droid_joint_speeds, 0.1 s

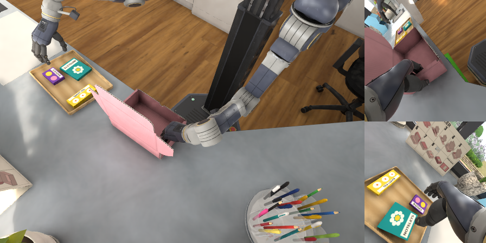R joints 62 63 -52 58 64 -70 -29, 579 -494 874, -1 0 -100, 99 17 -1, 75, tips 15 2 125, 21 92 126, 4 92 125, -13 93 122, -28 94 108. L joints -6 30 5 80 32 -103 -75, 484 88 788, 0 5 -100, -8 100 5, 4, tips 16 -50 123, 21 -69 124, 4 -69 124, -13 -69 121, -27 -68 109. Torso joints 531. Base. Camera 808 282 1554, -45 -26 -86, -65 75 11

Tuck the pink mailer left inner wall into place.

[-0.10, 0.04, 0.03, -0.19, -0.16, 0.17, 0.29, 0.22, 0.000, 0.000, 0.000, 0.000, 0.000, 0.000, 0.000, 0.000, 0.000, 0.000, 0.000, 0.000, 0.000, 0.000, 0.000, 0.00, 0.00, 0.00, 0.00, 0.00, 0.00, 0.00, 1.00, 0.000, 0.000, 0.000, 0.000, 0.000, 0.000, 0.000, 0.000, 0.000, 0.000, 0.000, 0.000, 0.000, 0.000, 0.000, 0.000, 0.000, 0.000, 0.00]
